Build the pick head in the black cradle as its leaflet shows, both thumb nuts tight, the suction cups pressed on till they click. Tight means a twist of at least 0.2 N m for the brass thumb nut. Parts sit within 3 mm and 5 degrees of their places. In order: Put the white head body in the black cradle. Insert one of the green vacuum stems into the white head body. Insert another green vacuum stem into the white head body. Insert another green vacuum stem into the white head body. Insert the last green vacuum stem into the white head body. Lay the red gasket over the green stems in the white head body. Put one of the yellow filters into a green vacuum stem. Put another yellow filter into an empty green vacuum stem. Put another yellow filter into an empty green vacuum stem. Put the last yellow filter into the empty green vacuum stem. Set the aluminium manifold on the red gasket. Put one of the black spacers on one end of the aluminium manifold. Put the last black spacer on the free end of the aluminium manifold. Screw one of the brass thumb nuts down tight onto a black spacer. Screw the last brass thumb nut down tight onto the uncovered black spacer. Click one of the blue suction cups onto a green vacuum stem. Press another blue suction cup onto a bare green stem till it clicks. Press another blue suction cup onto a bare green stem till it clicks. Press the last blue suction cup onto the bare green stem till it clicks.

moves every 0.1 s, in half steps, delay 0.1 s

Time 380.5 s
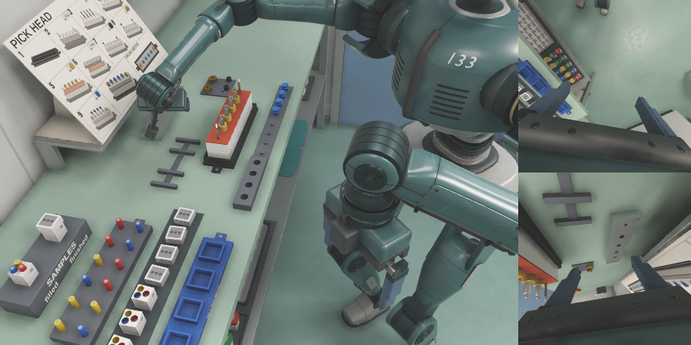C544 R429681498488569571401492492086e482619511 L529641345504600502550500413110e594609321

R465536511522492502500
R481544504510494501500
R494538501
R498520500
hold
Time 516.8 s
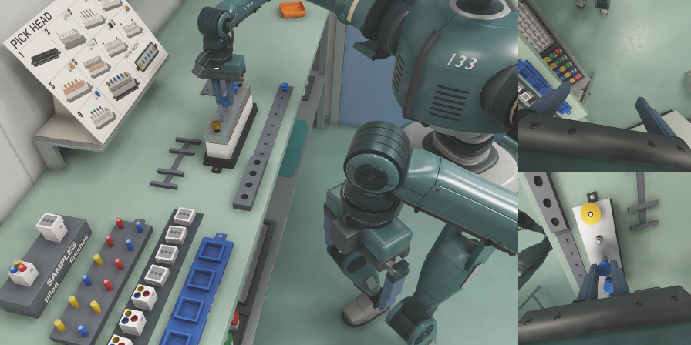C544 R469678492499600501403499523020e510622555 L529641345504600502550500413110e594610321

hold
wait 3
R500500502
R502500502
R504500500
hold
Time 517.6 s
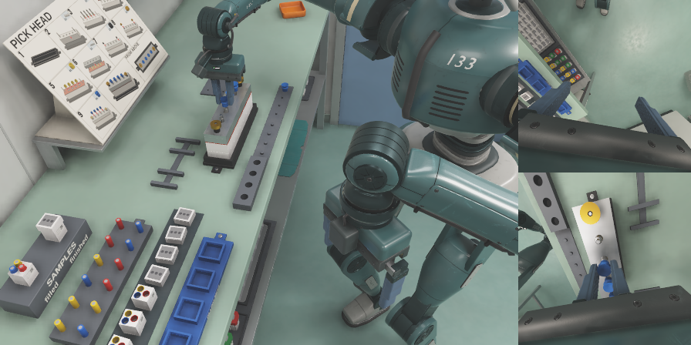C544 R469678493500600502403499523020e510622555 L529641345504600502550500413110e594610321

R498498500
R496498502
R496498502
R496500500
R498502498
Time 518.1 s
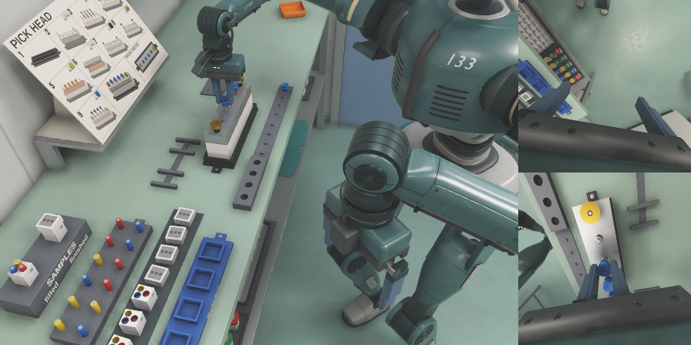C544 R469677493500600502403499523020e510622555 L529641345504600502550500413110e594610321

R500502496
R503500494
hold
R502500502
R501500506
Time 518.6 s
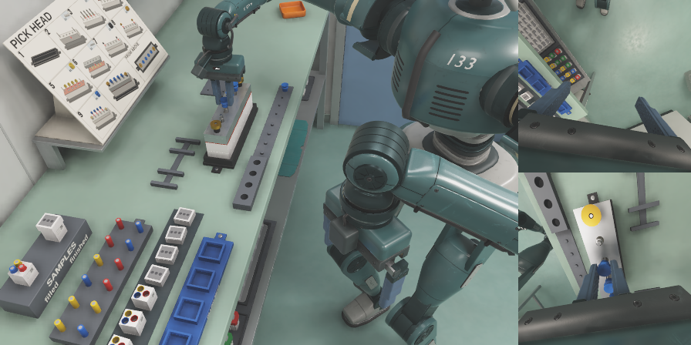C544 R469677492500600502403499523020e509623555 L529641345504600502550500413110e594610321

R501500506
R500500502
R498500498
R496500496
R497500494
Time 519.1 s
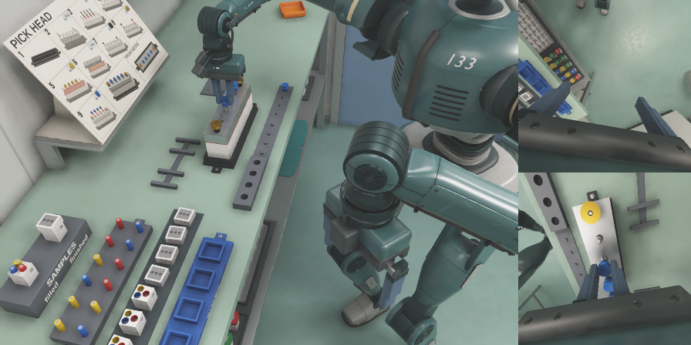C544 R469677493500600502403499523020e510622555 L529641345504600502550500413110e594610321

hold
R502500500
R504500502
R506500503
hold
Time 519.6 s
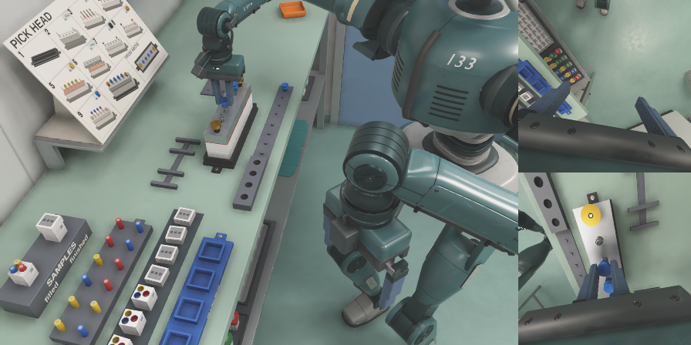C544 R469677492500600502403499523020e510622555 L529641345504600502550500413110e594610321

R498500502
R496502502
R496504500
R500506500
R500508500
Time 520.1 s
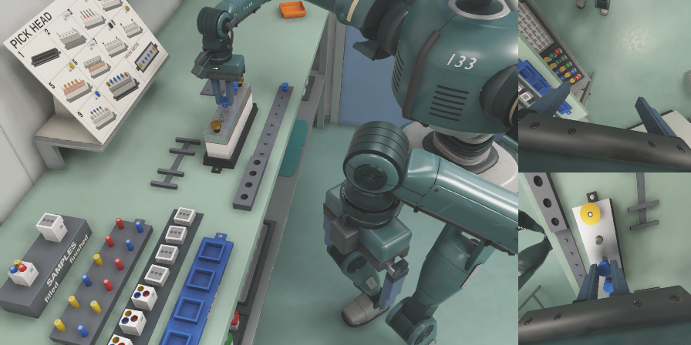C544 R468678492500600502403499523020e510622555 L529641345504600502550500413110e594610321

R500512502
R500508500
R500506500
R500506500
R500508500
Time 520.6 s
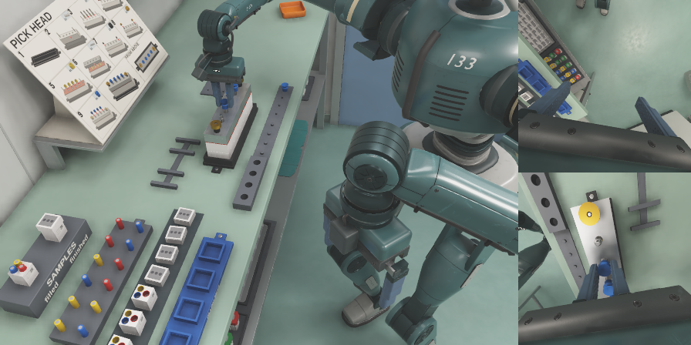C544 R468679492500600502403499523020e510623555 L529641345504600502550500413110e594610321

R500508502
R500500500
hold
hold
hold
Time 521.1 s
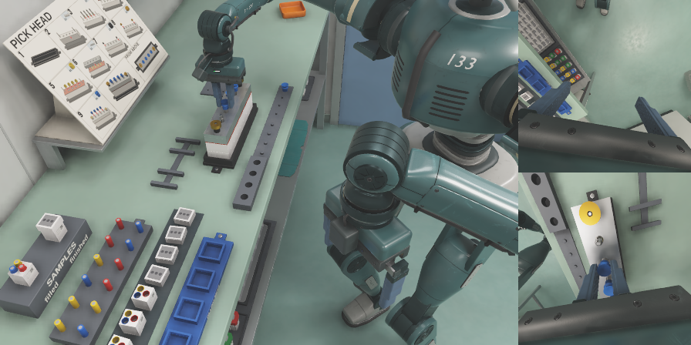C544 R469679492500600502403500523020e510623555 L529641345504600502550500413110e594610321

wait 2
R498498500
R498494500
hold
R500496500
hold
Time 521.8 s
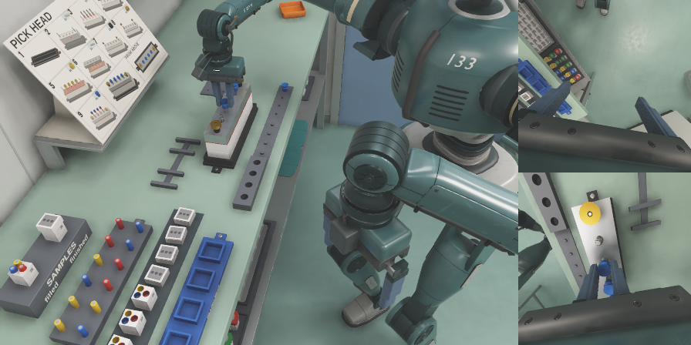C544 R469679492500600502403500523020e510623555 L529641345504600502550500413110e594610321

hold
hold
R500500500
R500504500500500502515
R500504500500500502514
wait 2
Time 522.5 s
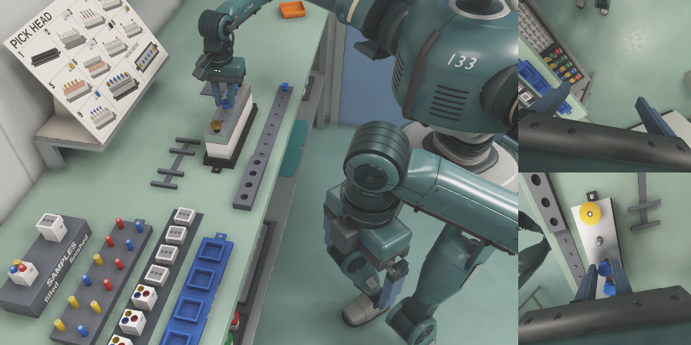C544 R469679492499600502403499523030e510622555 L529641345504600502550500413110e594610321

R500496500
R500472502
R503448506
R516442524
R532454543500500500503
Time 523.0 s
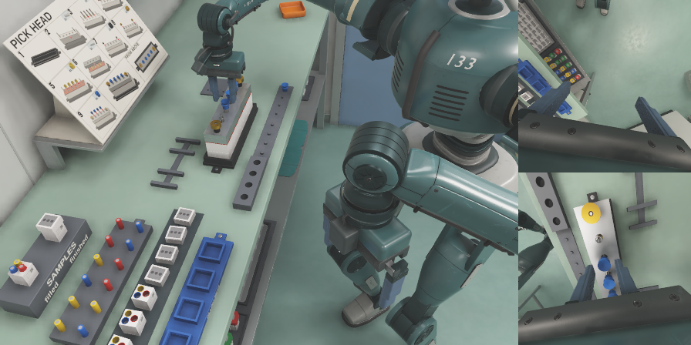C544 R469674493499600502403499523034e510622555 L529641345504600502550500413110e594610321

R546490561
R555524570
R561542578
R558544580e600450530
R556542580e595458519
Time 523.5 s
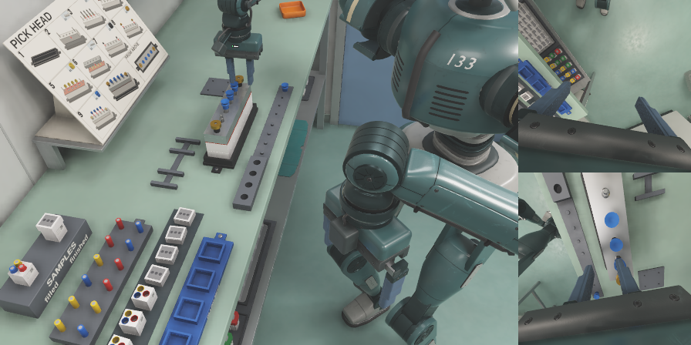C544 R481673509499600502403498523037e530610566 L529641345504600502550500413110e594610321

R557540578e591460511
R556540580e590460505
R556538580e586466500
R558536582e583470494
R560536582e581476492
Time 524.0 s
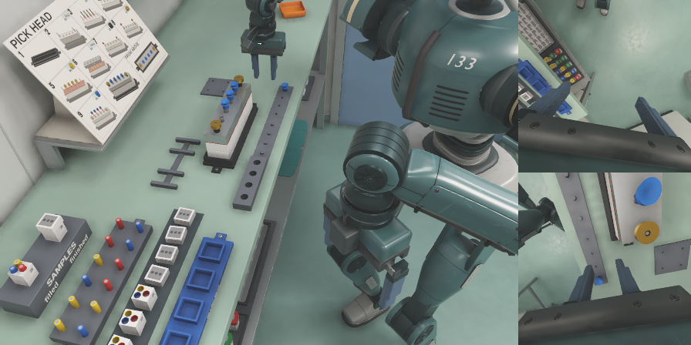C544 R496684530499600501403499523037e555600569 L529641345504600502550500413110e594610321

R553542570
R539550552
R521550530
R509542511
R502524502
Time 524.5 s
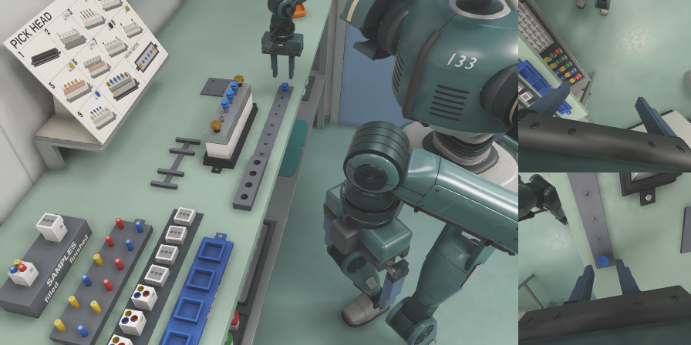C544 R508696546499600501403499523037e567596568 L529641345504600502550500413110e594610321

hold
hold
hold
hold
R502516500
R504530500
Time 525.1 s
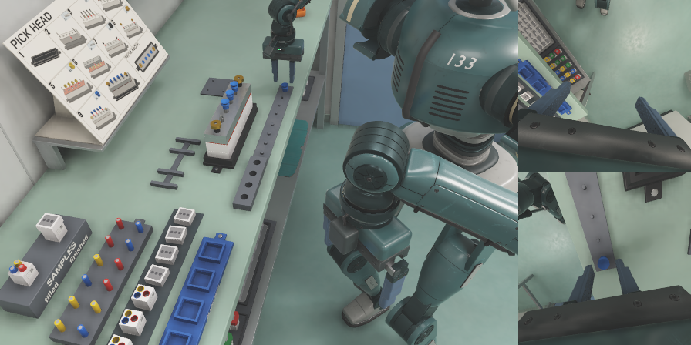C544 R508699546499600502403499523037e565597568 L529641345504600502550500413110e594610321

R504534502
R504528502e488514503
R504516502e494510501
Re498504500
R500500500
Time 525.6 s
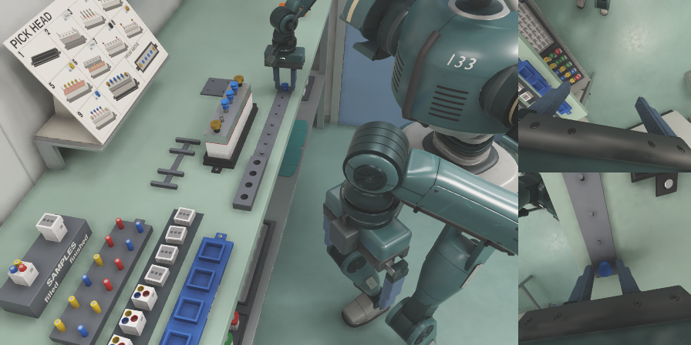C544 R509706547499600502403499523037e562599569 L529641345504600502550500413110e594610321

R500500500500498500472
hold
hold
hold
hold
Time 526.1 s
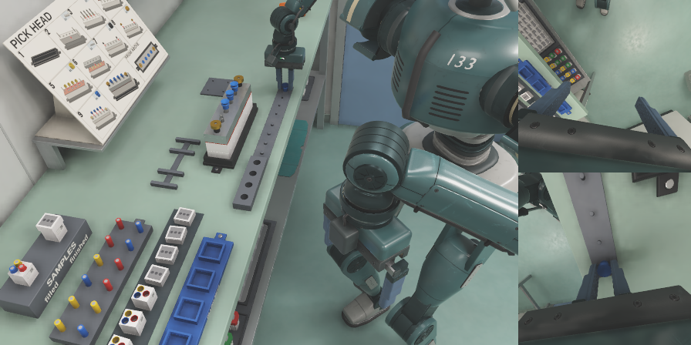C544 R509706547499600501402499522021e562599569 L529641345504600502550500413110e594610321

hold
R500496500
R500472500
R496442498
R486424479e525482492
R474422455e508496499
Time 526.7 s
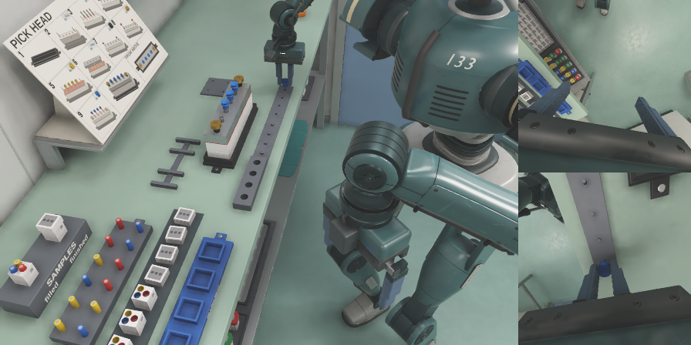C544 R508700547499600502402499522020e565597568 L529641345504600502550500413110e594610321

R456436433
R446456420
R442466414
R444468414500502500500
R444468416
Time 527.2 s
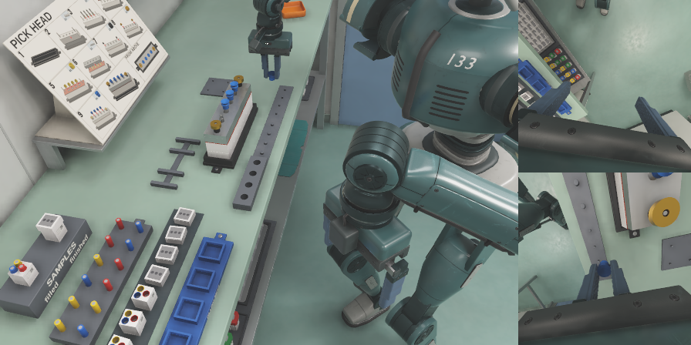C544 R499685532499600502402499522020e555599569 L529641345504600502550500413110e594610321

R442468414e400550492
R438466412
R435464409
R437464407
R441466408
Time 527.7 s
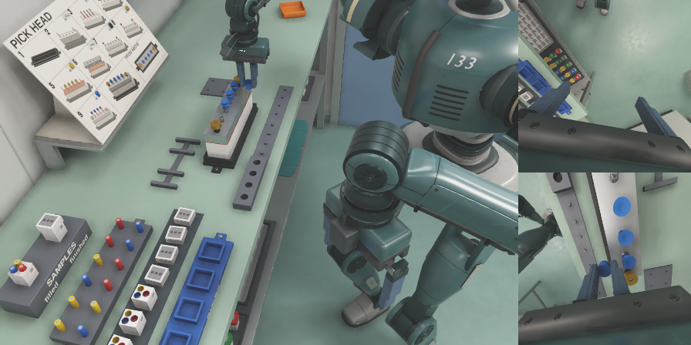C544 R482675506499600502403499523020e528611565 L529641345504600502550500413110e594610321

R445466410
R448470415
R460486436
R474504459
R486516481
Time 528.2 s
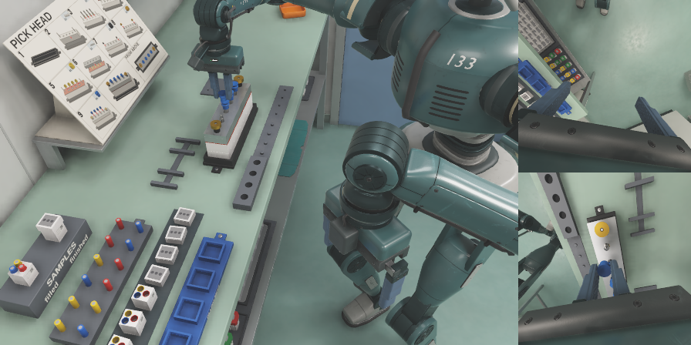C544 R468668484500600502403499523020e503625549 L529641345504600502550500413110e594610321

R494520495
R498514500
hold
hold
hold
R502504504
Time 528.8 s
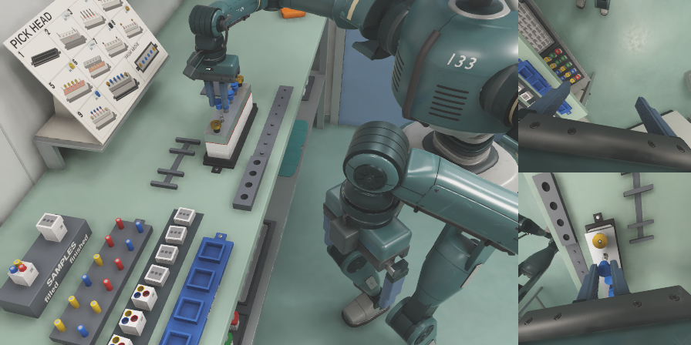C544 R466671482499600502403499523020e501627546 L529641345504600502550500413110e594610321

R501510506
R501514506
R502514504
R500512502
R500510500
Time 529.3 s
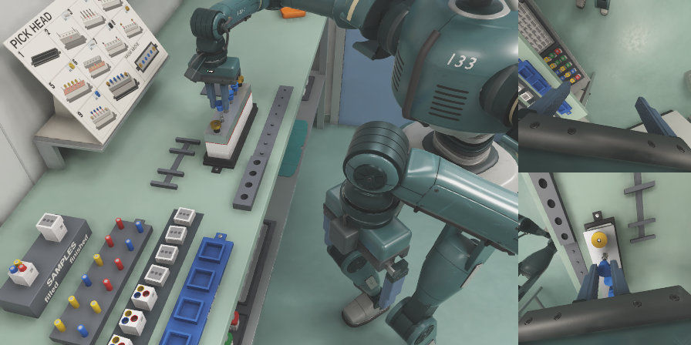C544 R466674483499600502403499523020e502627548 L529641345504600502550500413110e594610321

R500510500
R500512500
R500512502
R500512502
R502510500
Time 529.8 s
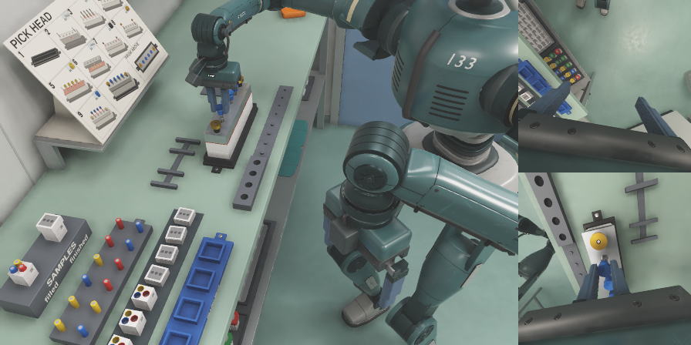C544 R466677483499600502403499523020e503627548 L529641345504600502550500413110e594610321

R502510500
R500512500
R500498500
hold
hold
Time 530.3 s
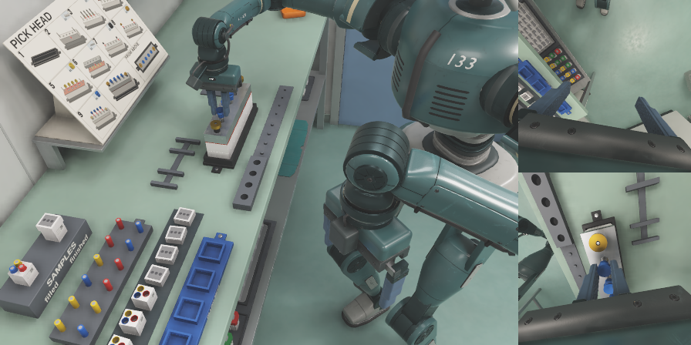C544 R466678483499600502403499523020e503628548 L529641345504600502550500413110e594610321

hold
hold
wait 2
R500500498
R498500496
R500500498
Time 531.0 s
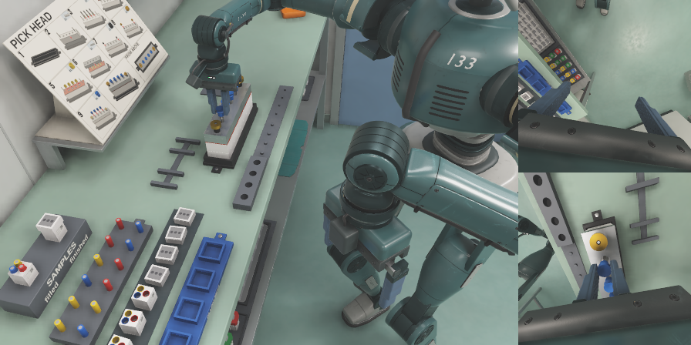C544 R466678483499600502403499523020e503628548 L529641345504600502550500413110e594610321

R502500504
R503500506
R502500504
R500500502
R496500500
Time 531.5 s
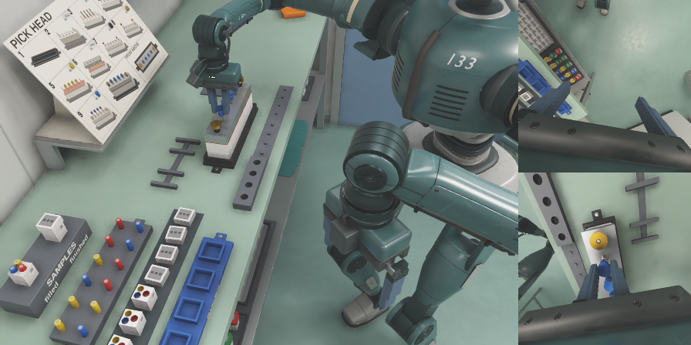C544 R467677483499600502403499523020e503627548 L529641345504600502550500413110e594610321

R492500497
hold
R500500498
R504502496
R506502497
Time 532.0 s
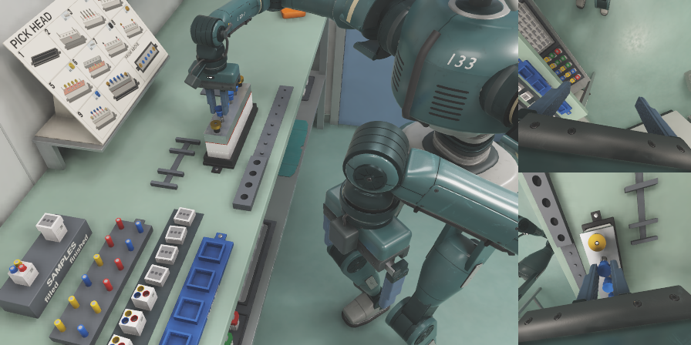C544 R466677483499600502403499523020e503628548 L529641345504600502550500413110e594610321

hold
R502500502
R500500504
R498500504
hold
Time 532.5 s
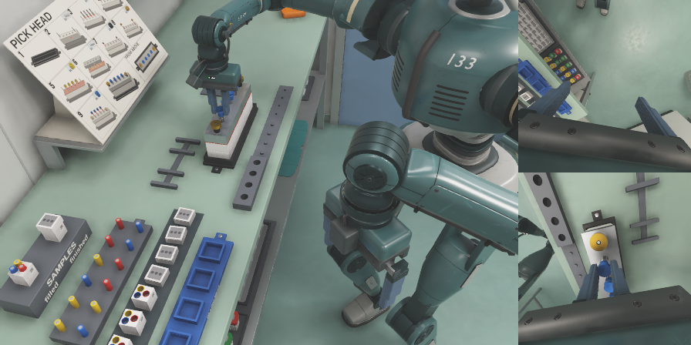C544 R466678483499600502403499523020e503628548 L529641345504600502550500413110e594610321

R498502500
R498502498
R498500496
hold
R500500500
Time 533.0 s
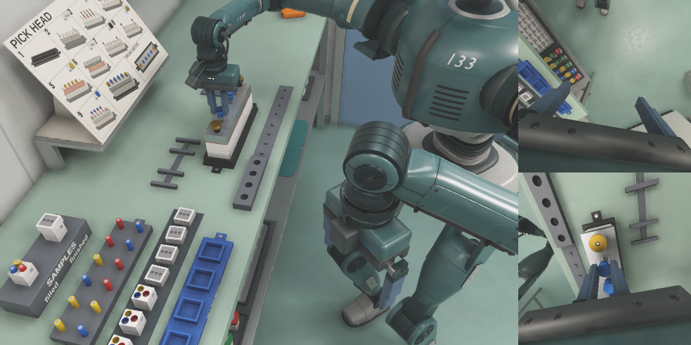C544 R466678483499600502403499523020e502628548 L529641345504600502550500413110e594610321

R500502504
R500504504
R500506502
R500506500
R500506500
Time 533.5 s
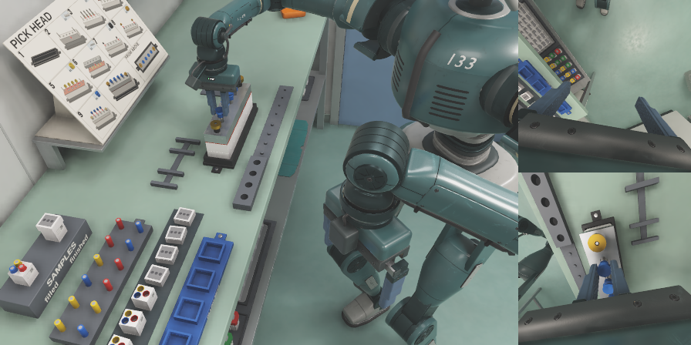C544 R466679483499600502403499523020e503628548 L529641345504600502550500413110e594610321

R502506500
R502506498
R502506500
R500508500
R500510500
R500500500500500500500
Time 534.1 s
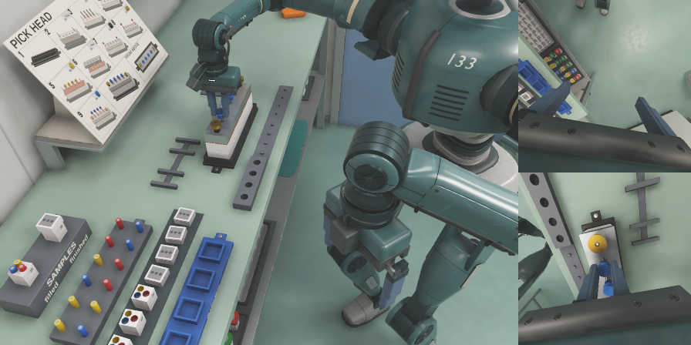C544 R466679483499600502403498523020e503628548 L529641345504600502550500413110e594610321

hold
hold
hold
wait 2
R502498500
R502494500
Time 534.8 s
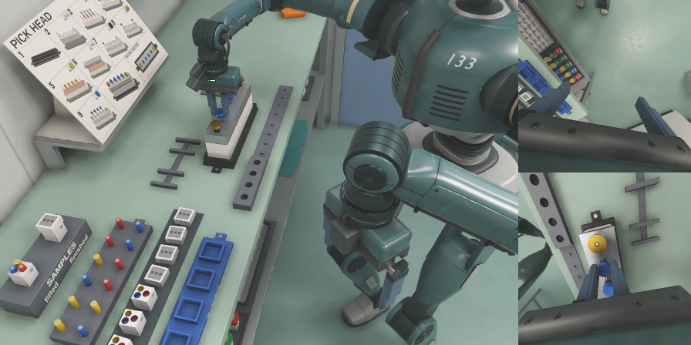C544 R466679483499600502403498523020e503628548 L529641345504600502550500413110e594610321

hold
R500496500500498498500
hold
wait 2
R500500500
R500502500500502500514
